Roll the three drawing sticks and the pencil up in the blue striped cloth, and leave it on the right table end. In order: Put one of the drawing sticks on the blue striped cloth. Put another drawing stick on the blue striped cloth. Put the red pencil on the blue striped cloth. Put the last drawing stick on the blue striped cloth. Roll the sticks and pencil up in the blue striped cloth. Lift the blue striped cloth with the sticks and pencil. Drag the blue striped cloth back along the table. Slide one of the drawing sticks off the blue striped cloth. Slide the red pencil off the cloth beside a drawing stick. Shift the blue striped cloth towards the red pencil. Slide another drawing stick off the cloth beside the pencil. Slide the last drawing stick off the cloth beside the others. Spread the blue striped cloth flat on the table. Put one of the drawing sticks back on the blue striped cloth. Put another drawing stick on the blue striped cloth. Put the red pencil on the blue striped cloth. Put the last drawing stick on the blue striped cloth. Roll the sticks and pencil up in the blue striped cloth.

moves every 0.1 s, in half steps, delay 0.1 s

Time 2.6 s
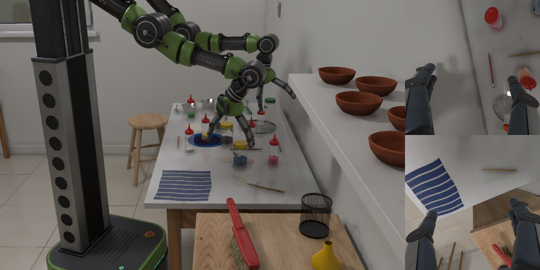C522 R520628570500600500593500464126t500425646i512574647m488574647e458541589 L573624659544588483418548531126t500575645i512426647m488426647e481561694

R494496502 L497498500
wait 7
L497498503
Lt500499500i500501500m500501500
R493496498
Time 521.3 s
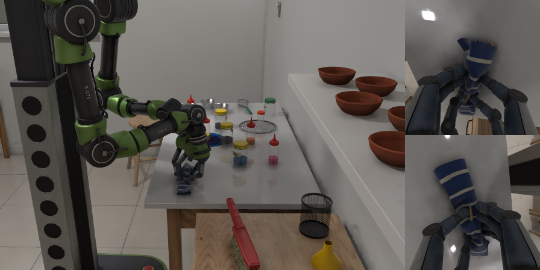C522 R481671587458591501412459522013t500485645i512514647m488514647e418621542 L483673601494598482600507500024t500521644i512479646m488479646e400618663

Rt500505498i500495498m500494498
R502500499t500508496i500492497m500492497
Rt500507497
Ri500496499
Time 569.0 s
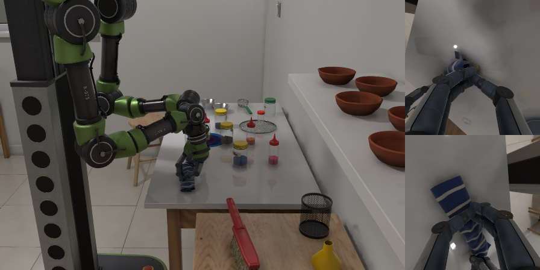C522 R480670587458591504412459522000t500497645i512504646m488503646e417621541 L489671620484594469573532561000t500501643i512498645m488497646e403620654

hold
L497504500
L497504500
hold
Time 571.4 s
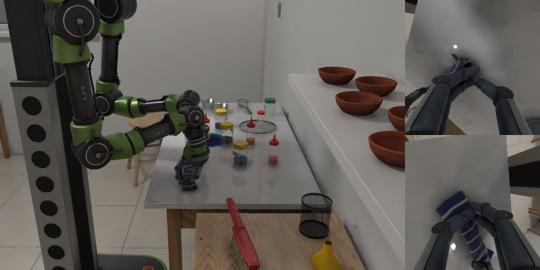C522 R480671583458591504412459522000t500497645i512504646m488503646e415621539 L489672620484594469573532561000t500501643i512498645m488497646e403620653

R499498493
R499498493
R499498493
R499498493
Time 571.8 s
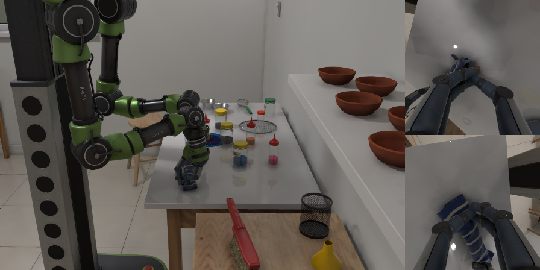C522 R480671581458591504412459522000t500497645i512504646m488503646e414621539 L489672620484594469573532561000t500501643i512498645m488497646e403620654

R499498493
R499500493 L498506501
R499500493
hold
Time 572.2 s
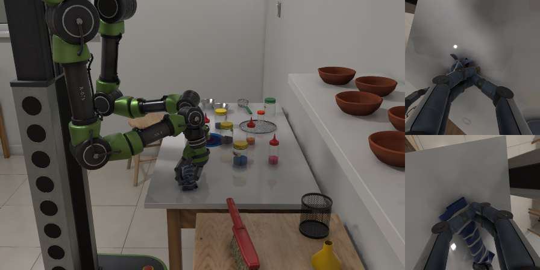C522 R480671580458591504412459522000t500497645i512504646m488503646e414621539 L489672620485594469573532561000t500501643i512497645m488497646e403620653

L499504498
hold
hold
hold
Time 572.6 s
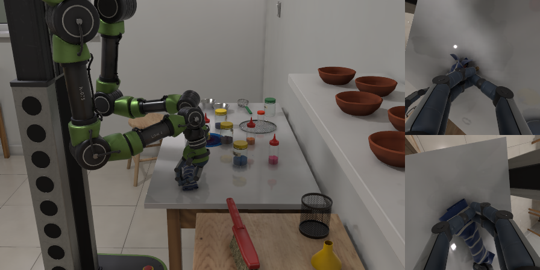C522 R480671580458591504412459522000t500497645i512504646m488503646e413621538 L489672620485594469573532561000t500501643i512498645m488497646e404620653

L497506500
hold
L497504500
hold
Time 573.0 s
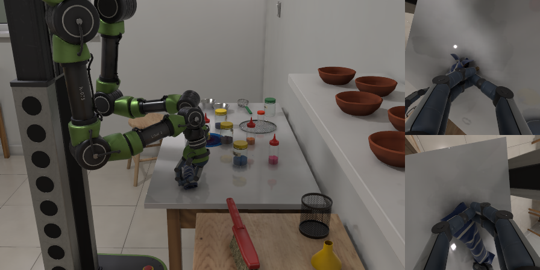C522 R480671580458591504412459522000t500497645i512504646m488503646e414621538 L489672620485594469573532561000t500501643i512498645m488497646e404620653

hold
L497506500
hold
hold
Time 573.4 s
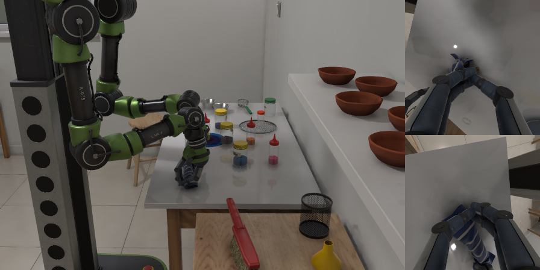C522 R480671580458591504412459522000t500497645i512504646m488503646e414621538 L489672620485594469573532561000t500501643i512498645m488497646e404620653

hold
hold
hold
L497504500
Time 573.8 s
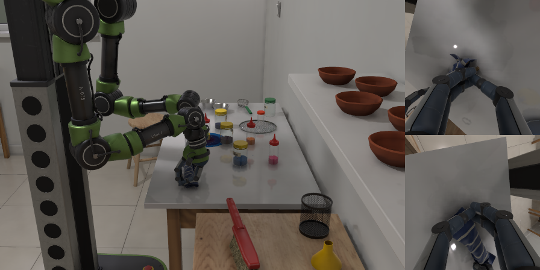C522 R480671580458591504412459522000t500497645i512504646m488503646e414621538 L489672620485594469573532561000t500501643i512498645m488497646e403620653

hold
hold
hold
L497506500
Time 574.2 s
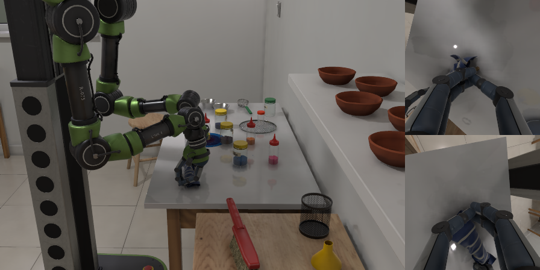C522 R480671580458591504412459522000t500497645i512504646m488503646e414621538 L489672620485594469573532561000t500501643i512498645m488497646e403620653

hold
hold
hold
hold
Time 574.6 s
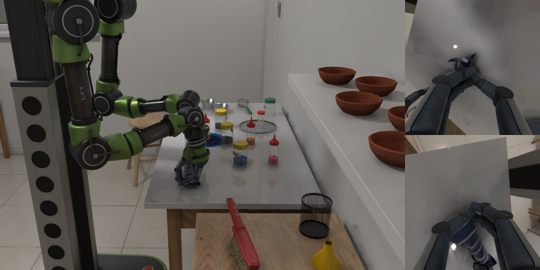C522 R480671580458591504412459522000t500497645i512504646m488503646e414621538 L489672620485594469573532561000t500501643i512498645m488497646e403620653

hold
hold
L497504500
hold
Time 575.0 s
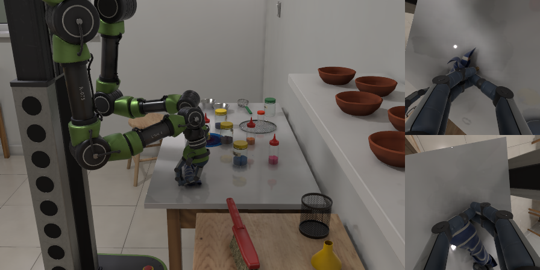C522 R480671580458591504412459522000t500497645i512504646m488503646e414621538 L489672620485594469573532561000t500501643i512498645m488497646e403620653

hold
hold
hold
Rt500501500i500498500m500499500
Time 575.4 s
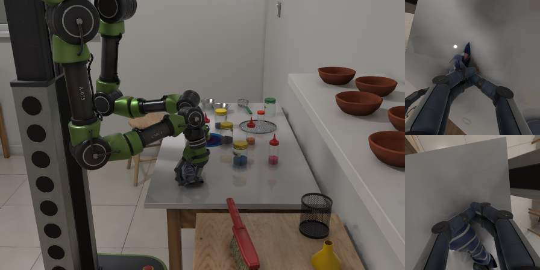C522 R480671580458591504412459522000t500497645i512504646m488503646e414621538 L489672620485594469573532561000t500501643i512498645m488497646e403620654

hold
Rt500500499
Rt500499500i500499500m500499500
hold
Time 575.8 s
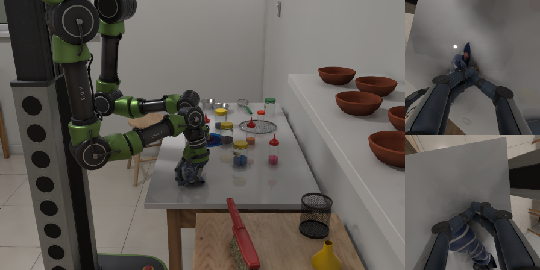C522 R480671580458591504412459522000t500496645i512504647m488504647e414621538 L489672620485594469573532561000t500501643i512498645m488497646e403620654

Rt500502499i500498499m500499499
Rt500502499
hold
Rt500502499i500498499m500498499
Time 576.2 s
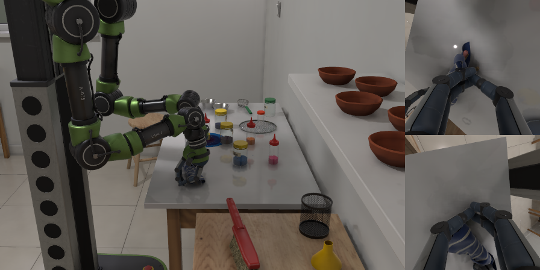C522 R480671580458591504412459522000t500495645i512504647m488503646e414621538 L489672620485594469573532561000t500501643i512498645m488497646e403620654

Rt500503499
hold
hold
Rt500502499
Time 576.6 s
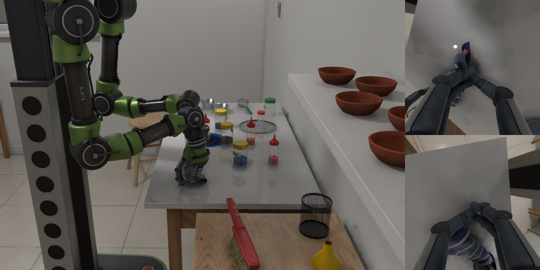C522 R480671580458591504412459522000t500496645i512504647m488503646e414621538 L489672620485594469573532561000t500501643i512498645m488497646e403620654

Rm500499500
hold
hold
hold
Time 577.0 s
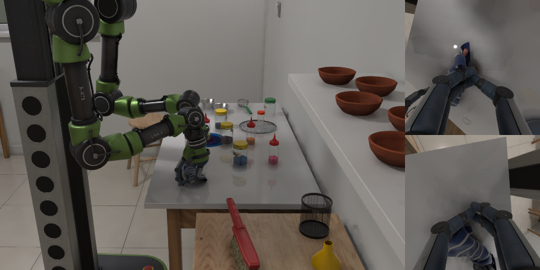C522 R480671580458591504412459522000t500496645i512504647m488504647e414621538 L489672620485594469573532561000t500501643i512498645m488497646e403620654

hold
hold
hold
L500506500
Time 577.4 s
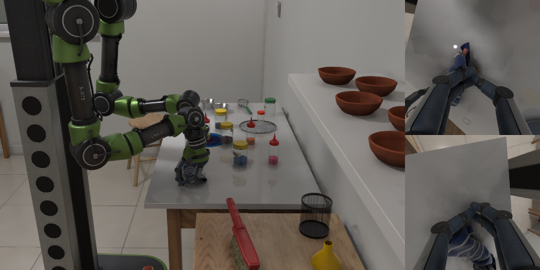C522 R480671580458591504412459522000t500496645i512504647m488504647e414621538 L489672620485594469573532561000t500501643i512497645m488497646e403620654

Lt500488494i500510496m500511495
Lt500492496i500508497m500508496
L497504500t500496499i500505498m500505498
Lt500500501i500502499m500502499
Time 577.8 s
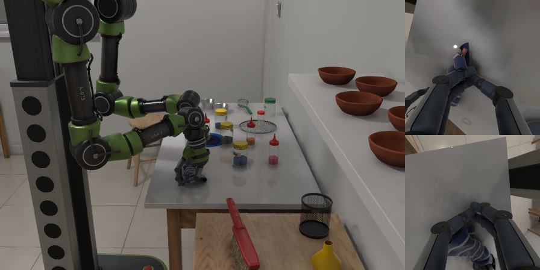C522 R480671580458591504412459522000t500496645i512504647m488504647e414621538 L489672620484594469573532561000t500500643i512497646m488497646e404620653

Li500503499
Lt500499499i500504498m500504498
Lt500498499i500505498m500506498
Lt500497498i500506497m500506497
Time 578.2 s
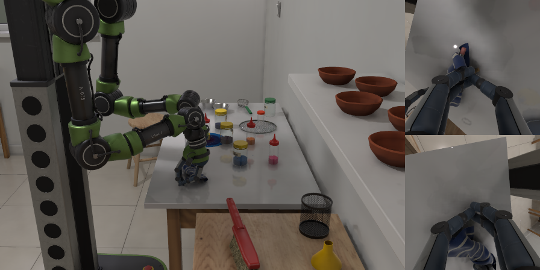C522 R480671580458591504412459522000t500496645i512504647m488504647e414621538 L489672620485594469573532561000t500500643i512496646m488495646e403620653

Lt500496498i500506497m500507497
Lt500495498i500507497m500507497
Li500507497m500508497
Lt500494497i500508497m500508496
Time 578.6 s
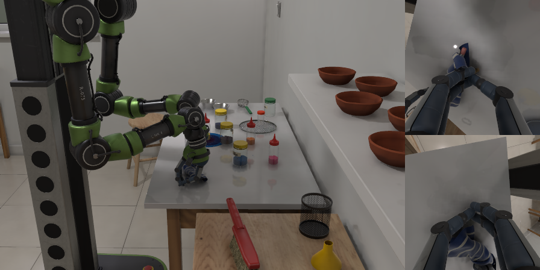C522 R480671580458591504412459522000t500496645i512504647m488504647e414621538 L489672620485594469573532561000t500500643i512496646m488496646e403620653

L497506500t500493497m500509496
Lt500492496i500509496
Li500510496m500510496
Lt500491495i500510495m500511495
